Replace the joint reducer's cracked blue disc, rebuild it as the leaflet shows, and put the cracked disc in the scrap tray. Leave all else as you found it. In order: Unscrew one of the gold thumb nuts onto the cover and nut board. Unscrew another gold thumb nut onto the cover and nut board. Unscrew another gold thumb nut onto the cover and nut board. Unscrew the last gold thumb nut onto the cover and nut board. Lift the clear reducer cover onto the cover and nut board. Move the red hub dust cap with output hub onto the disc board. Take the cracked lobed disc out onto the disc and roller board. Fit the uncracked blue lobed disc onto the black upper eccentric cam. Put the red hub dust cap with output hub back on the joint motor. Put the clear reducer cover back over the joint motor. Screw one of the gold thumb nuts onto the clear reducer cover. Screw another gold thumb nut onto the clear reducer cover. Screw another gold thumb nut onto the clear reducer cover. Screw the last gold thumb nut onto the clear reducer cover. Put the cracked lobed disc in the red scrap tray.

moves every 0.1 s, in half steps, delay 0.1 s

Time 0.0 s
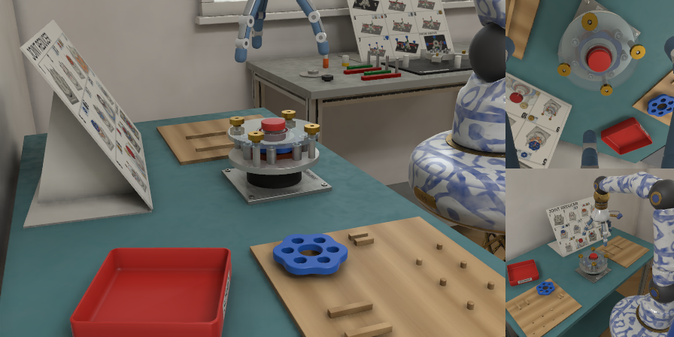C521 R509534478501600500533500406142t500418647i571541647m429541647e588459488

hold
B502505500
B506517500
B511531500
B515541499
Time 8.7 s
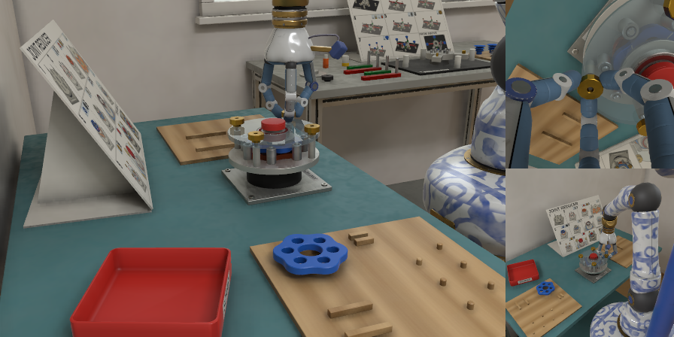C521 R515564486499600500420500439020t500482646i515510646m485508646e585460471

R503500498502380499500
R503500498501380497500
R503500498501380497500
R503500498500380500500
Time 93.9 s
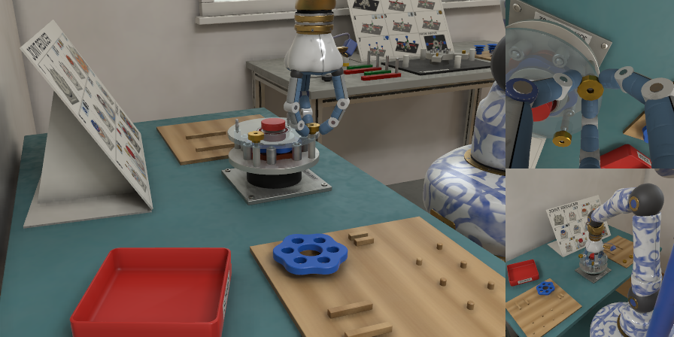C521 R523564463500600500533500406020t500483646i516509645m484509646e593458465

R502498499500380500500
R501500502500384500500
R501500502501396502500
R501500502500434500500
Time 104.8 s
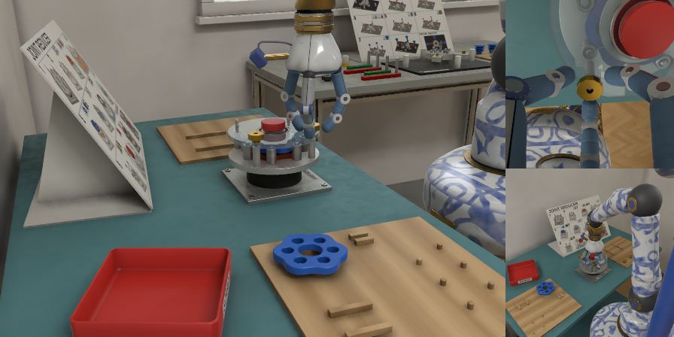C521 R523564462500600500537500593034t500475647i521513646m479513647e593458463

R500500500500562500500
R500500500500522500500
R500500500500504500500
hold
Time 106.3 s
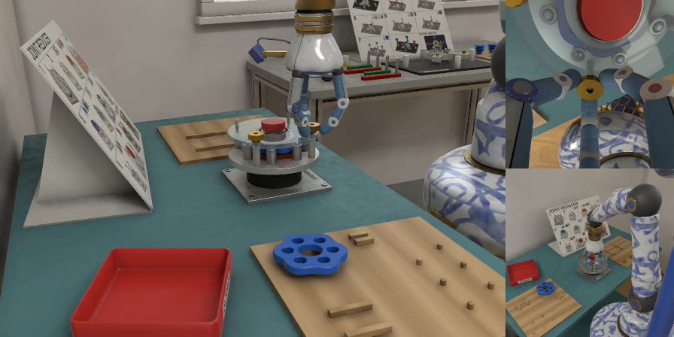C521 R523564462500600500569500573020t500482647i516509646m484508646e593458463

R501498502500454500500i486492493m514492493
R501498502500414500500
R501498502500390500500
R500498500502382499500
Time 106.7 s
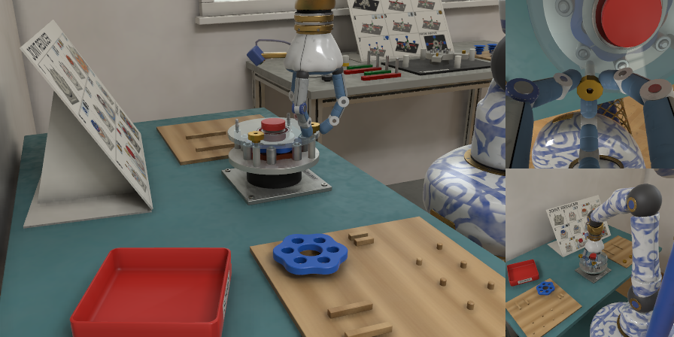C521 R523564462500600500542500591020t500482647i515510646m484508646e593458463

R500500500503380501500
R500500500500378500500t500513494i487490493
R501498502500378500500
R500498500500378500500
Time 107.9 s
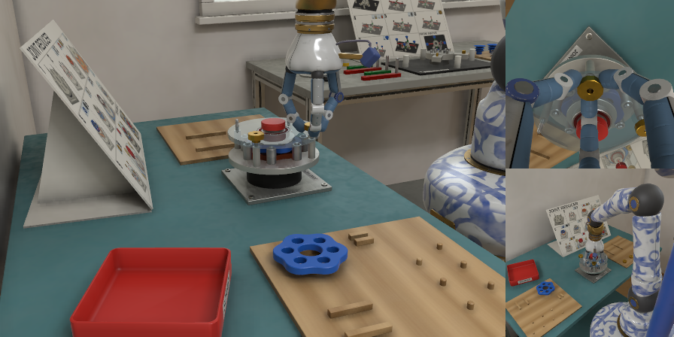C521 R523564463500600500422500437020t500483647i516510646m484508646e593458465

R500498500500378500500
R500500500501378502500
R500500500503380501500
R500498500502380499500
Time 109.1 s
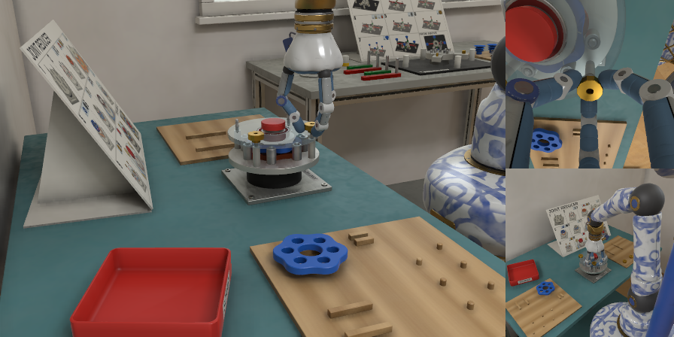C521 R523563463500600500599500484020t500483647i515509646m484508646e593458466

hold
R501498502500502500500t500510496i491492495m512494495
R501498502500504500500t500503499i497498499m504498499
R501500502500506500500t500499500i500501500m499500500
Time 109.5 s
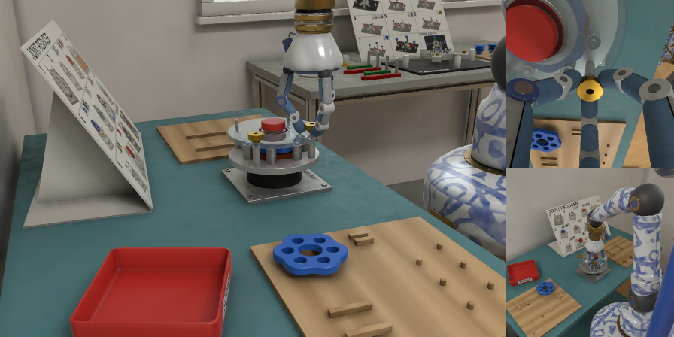C521 R523563463500600500599500484020t500482647i516509646m484509646e593458466

R500500500500514500500t500499500i501501500m499500500
R500500500500548500500t500499499i502501499m499501499
R500500500500586500500t500498499m498501499
R500500500500608500500t500494500i505503500m495502500
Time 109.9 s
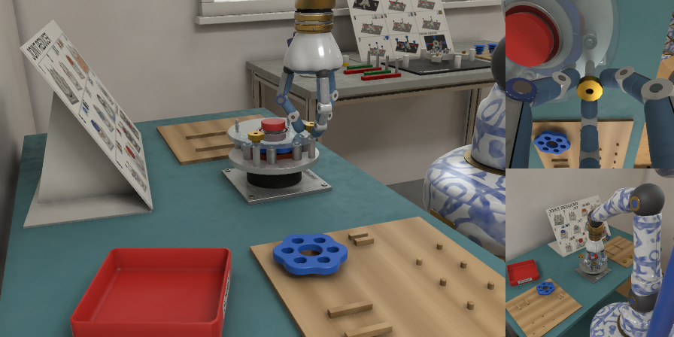C521 R523563463500600500595500468024t500480647i517510646m482510647e593458466

R500500500498618501500t500494500m495502500
R500500500497620499500t500497500i503502501m498502500
R500500500499620498500m500501500
R500500500500622500500
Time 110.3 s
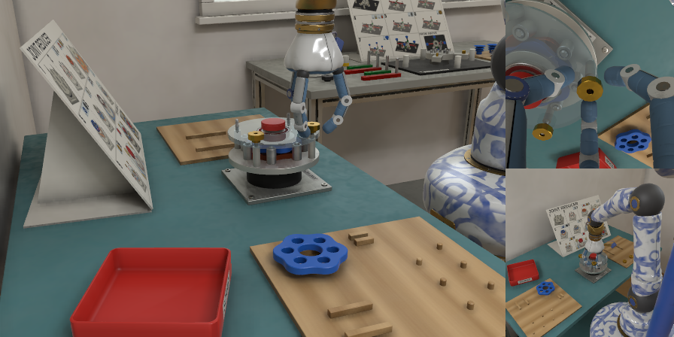C521 R523563463500600500539500408034t500475647i521513646m478512646e593458465

R500500500500620500500
R500498500498618501500
R500500500498622501500
R500500500497620499500
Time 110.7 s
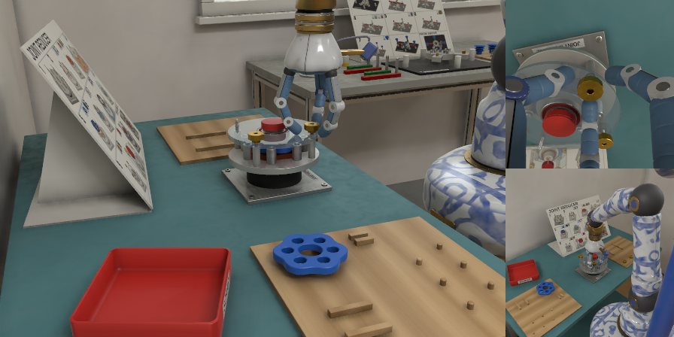C521 R523563463500600500452500412034t500475647i522513647m478512646e593458465

R500500500497620499500
R500500500500620500500
R502500499500622500500
R500500500499622498500
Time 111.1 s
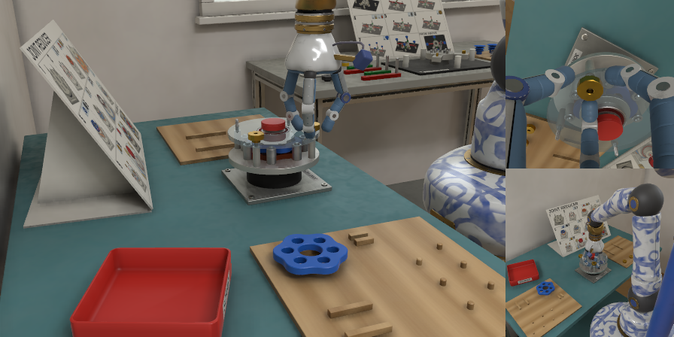C521 R523564463500600500402500482034t500475647i522513647m478512646e593458464

R500500500497620499500
R500500500498620501500
R500498500500620500500
R500498500500620500500
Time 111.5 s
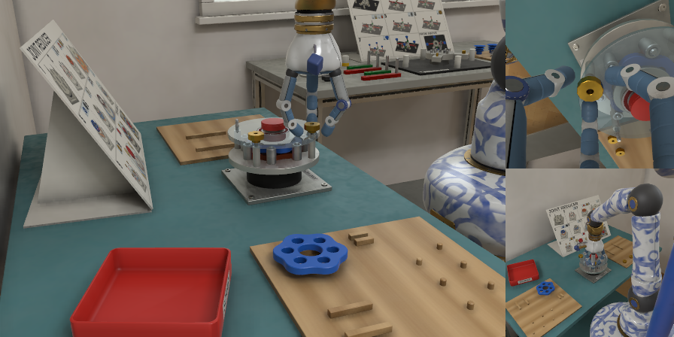C521 R523564463500600500425500566034t500475647i522513647m478512646e593458464

R500500500500620500500
R501500502498622501500
R500500500498620501500
R500500500500614500500
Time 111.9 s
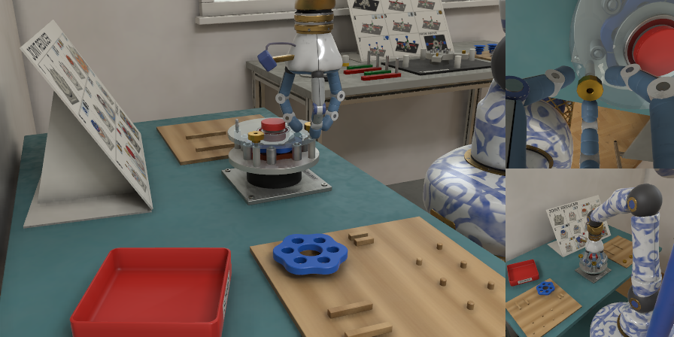C521 R523564463500600500505500600034t500475647i522513647m478512646e593458464

R502500499500600500500
R500500500500562500500
hold
R500500500500504500500
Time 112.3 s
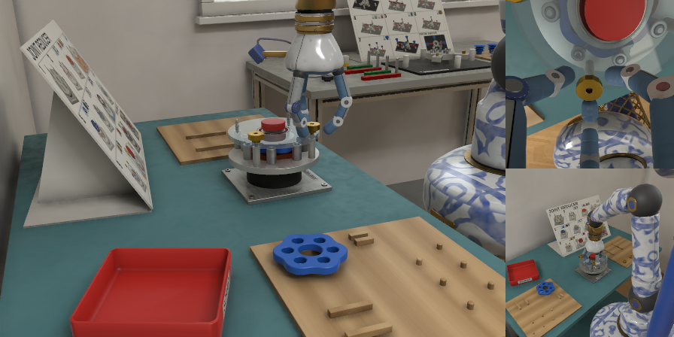C521 R524564463500600500568500574034t500475647i522513647m478512646e593458463

hold
hold
Rt500503500i497498500m502499500
Rt500505500i495497500m504498500
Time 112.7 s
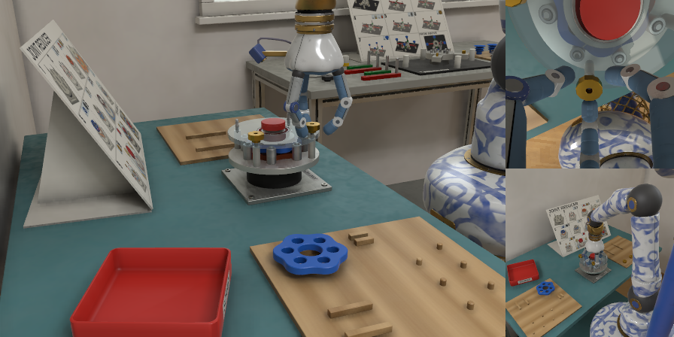C521 R524564463500600500569500572034t500475647i522513647m478512646e593458463

Rt500505500m504498500
Rt500505500i495497500m504498500
Rt500505500i495497500m504498500
Rt500500499i499499500m504498500
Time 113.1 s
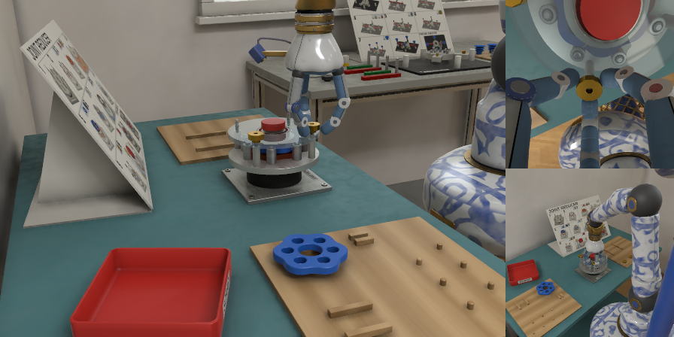C521 R523564463500600500569500573024t500480647i517510647m483510647e593458463

Rt500499499m504497500
Rt500507497i492495496m506496497
Rt500513495i485492492m511493493
Rt500513495m511494493
R500500500500492500500i486492493
R500498500500454500500m511493494
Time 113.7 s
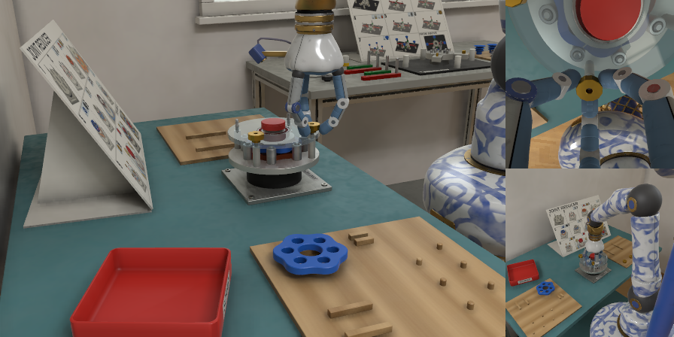C521 R524564463500600500569500573020t500482646i515509647m485509646e593458463

R500498500500412500500t500511496
R500498500500390500500t500512495i487490492m513493493
R500498500500382500500t500513494i485489491m515492492
R500500500502382499500t500514493i483488490m516492491
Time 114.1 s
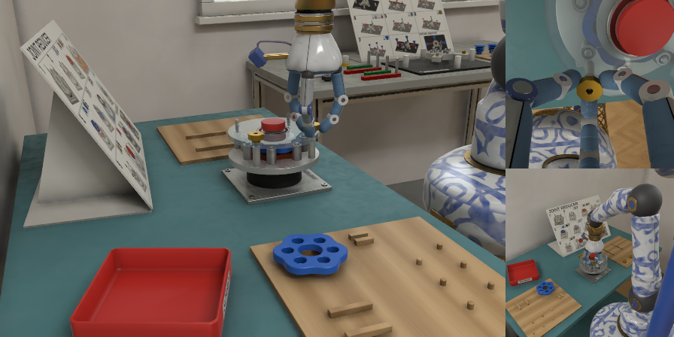C521 R523564463500600500520500598020t500482647i515510647m484508646e593458464

R500498500502380499500t500515493i482487489m517491490
R500498500500380500500
R501498502500378500500
R500498500501380502500
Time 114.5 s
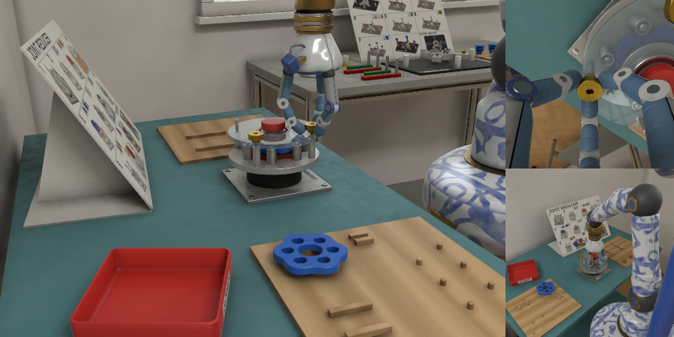C521 R523564463500600500437500578019t500482646i515510647m485509646e592458464

R500498500500380500500
R501498502502380499500
R500500500502378499500
R500498500500378500500
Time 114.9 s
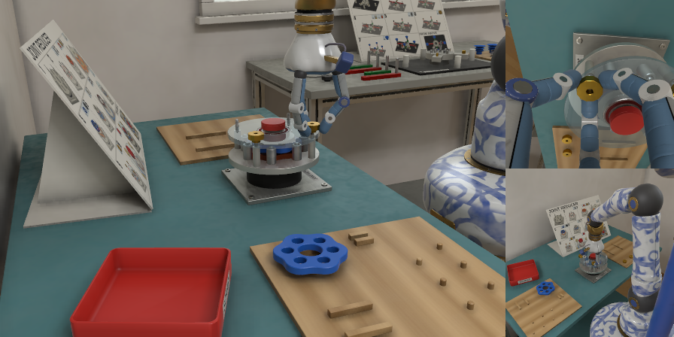C521 R523564463500600500400500500019t500482646i515510647m485509646e593458464

R500498500500382500500
R501498502501380502500
R501498502501380502500
R500498500503378501500i483486489m518491490
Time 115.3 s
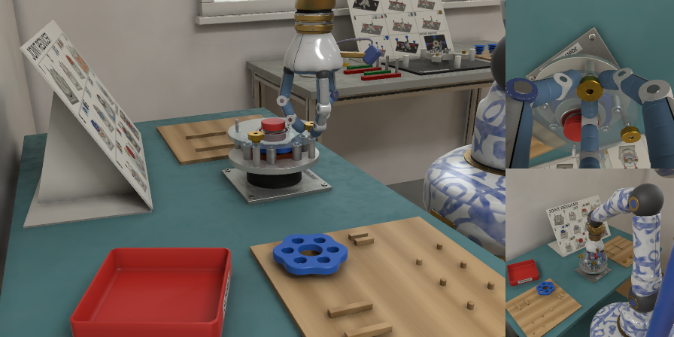C521 R523564463500600500438500422019t500482646i515510647m485509646e593458465

R500498500502378499500
R500498500500380500500
R500498500500380500500
R501498502501378502500
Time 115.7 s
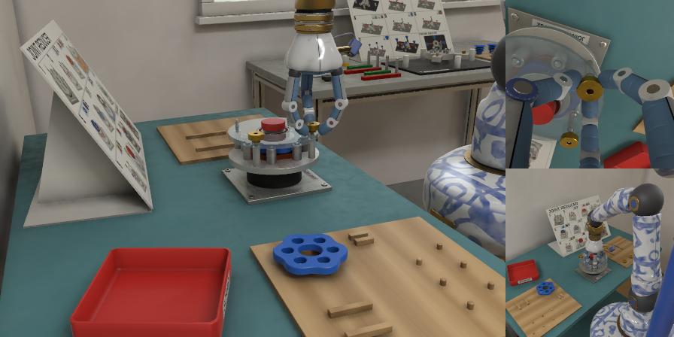C521 R523564463500600499522499403019t500482646i515509647m485509646e593458465

R500500500501378502500
R500500500503384501500
R500500500502396499500
R500498500500436500500
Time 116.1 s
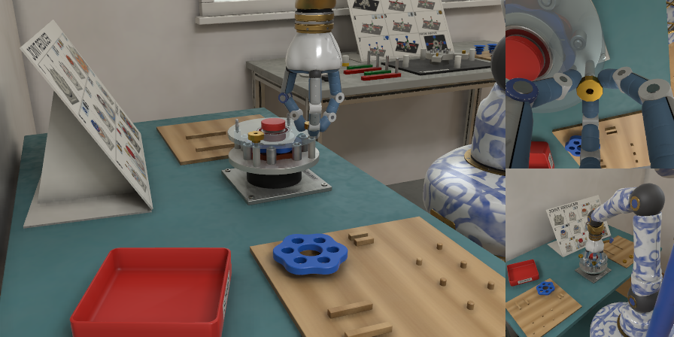C521 R523563463500600500590500456019t500482646i515509647m485510646e593458466

R501496502500476500500
R501492502
R500492500
Ri482488489m517490490
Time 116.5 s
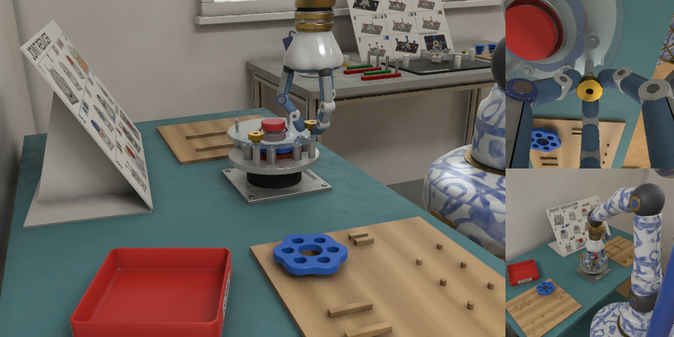C521 R523563463500600500599500484019t500482647i515509647m485509646e593458466

hold
hold
R499482503500502500500
R497464511500508500500
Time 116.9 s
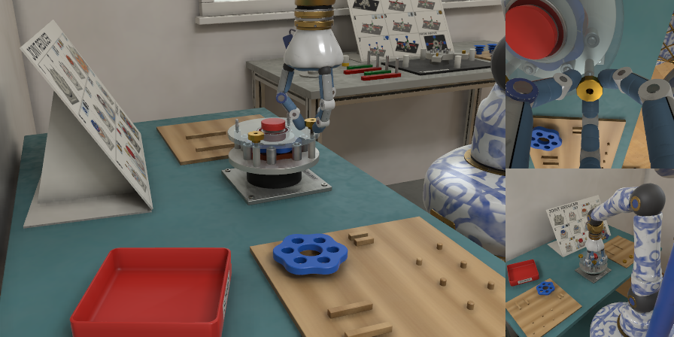C521 R523562463500600500599500484019t500482646i515509647m485509646e593458466

R490462544500532500500
R483472579500558500500
R478484601500582500500
R476494609500600500500
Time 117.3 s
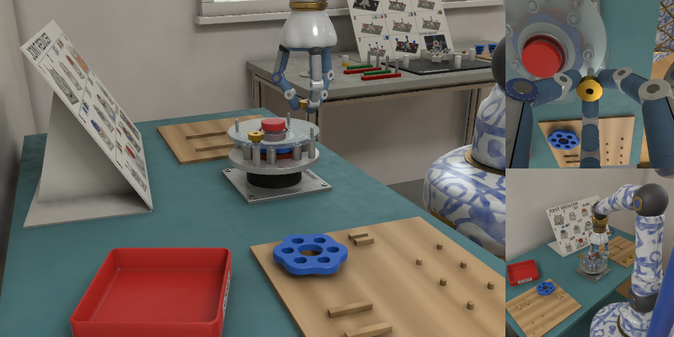C521 R521555472500600500592500461019t500482646i515509647m485509646e595458467

R474500610500608500500e457510510
R475504612500610500500
R476512609500610500500
R477522608501608502500
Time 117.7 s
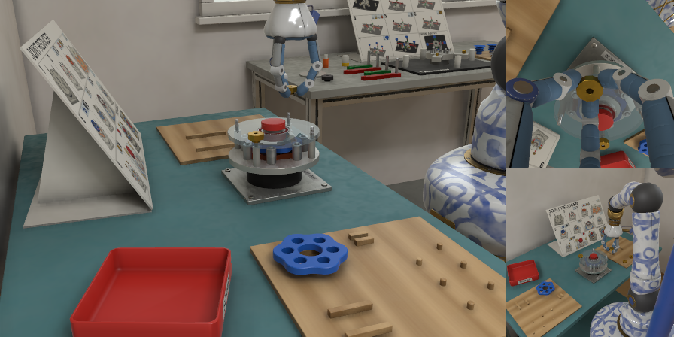C521 R516555495500600499538499407019t500482646i515509647m485509646e586460470

R476532606503610501500
R477540604502610499500i482489489m516489490
R476544602500610500500
R478546601501610502500
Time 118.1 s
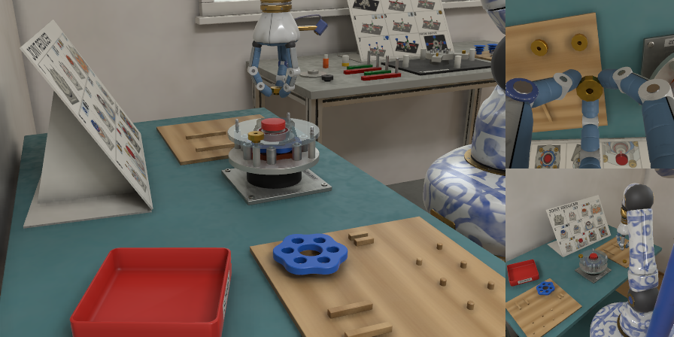C521 R511561518500600499458500409019t500482646i515509647m485509646e571466475

R479548602503610501500
R478550598503608501500
R480560585501606502500e433568532
R484568569501600502500
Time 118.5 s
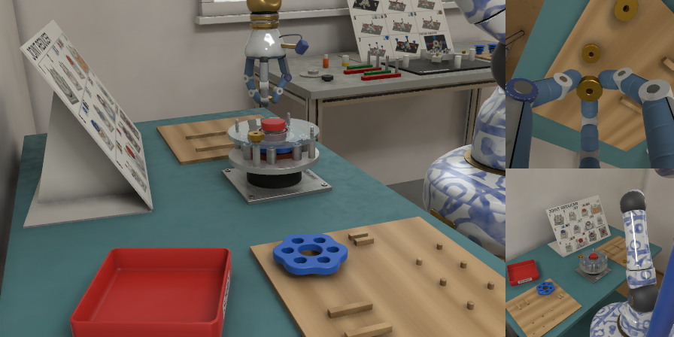C521 R506571539501600500405501468019t500482647i515509646m485509646e556478484

R489562540501576502500
R496548517502548503500
R500534504502524503500
R498524501
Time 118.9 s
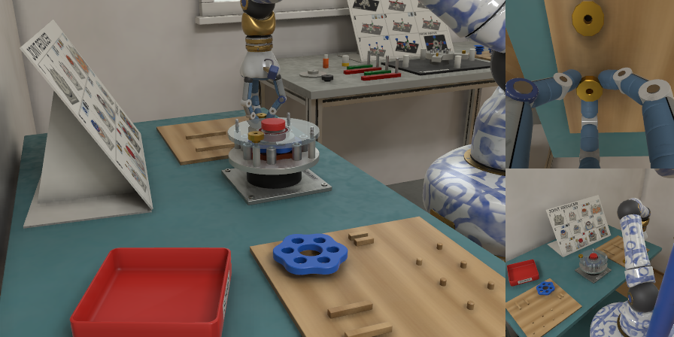C521 R504584549500600500403500525019t500482647i515509646m485509646e546489488

R500514500500500500500t500512494i485489491m515492492
Rt500513494i484488490m516491491
Rt500514494i483487490m517490490
hold
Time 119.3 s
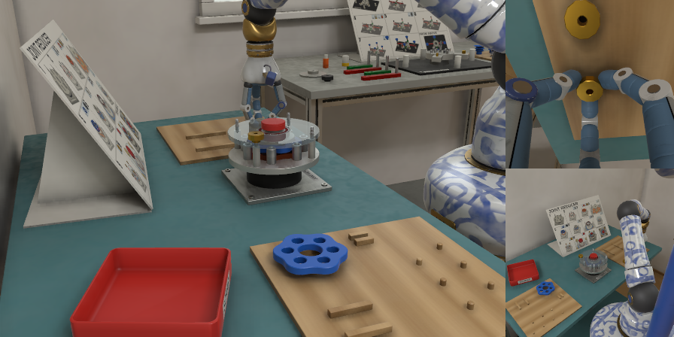C521 R504586550500600500404500529019t500482646i515509646m485509646e546490489

Rt500510496i487490493m513493493
Rt500504499i495497498m505497498
R500508500t500499500i501500500m499500500
Rt500498500i501501500m499500500
Rt500498500i502501500m499501500
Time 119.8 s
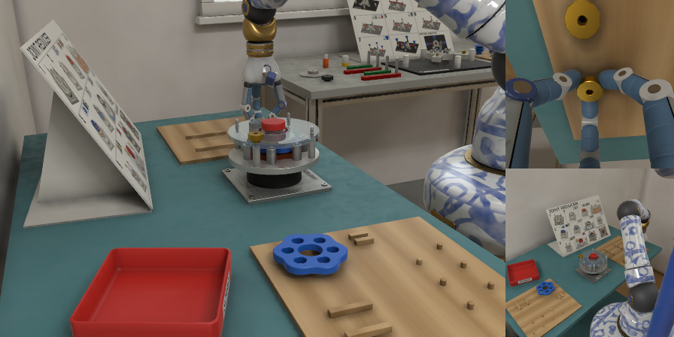C521 R504586550500600500404500529021t500482646i515510646m484510646e546490489

R499508498t500497500i502501500m498501500
Rt500493500i506503500m494503500
Rt500489501i509505501m491505501
R499498498t500488501i511505501m490506501
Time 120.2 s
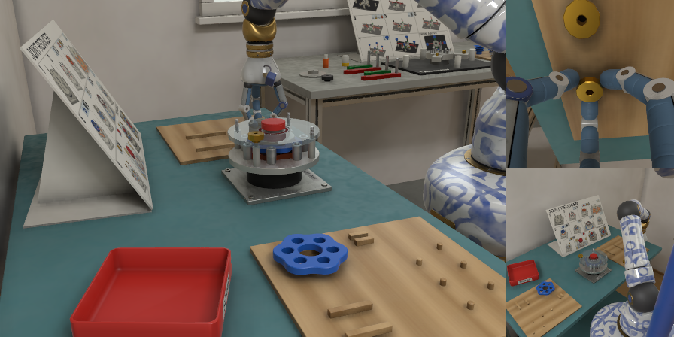C521 R504586550500600500404500529026t500479645i518511645m482510645e546490489

R499480498t500489502i510505502m491505502
R499456487500506500500t500495501
R501434464500520500500t500502501i500500501m500500501
R498428433500538500500t500504500i497498500m503499500
